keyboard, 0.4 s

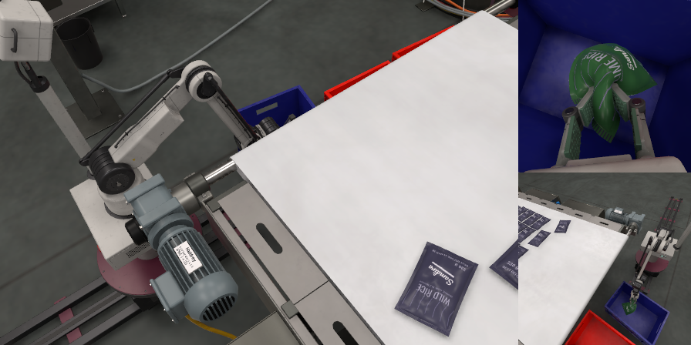R -51 1702 1397, 35 87 36, 78 -6 -62, 12. Camera 2063, -10 80 59, 99 12 0

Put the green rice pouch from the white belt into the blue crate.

> d1 f90 s2 k8 e1 j4 x5
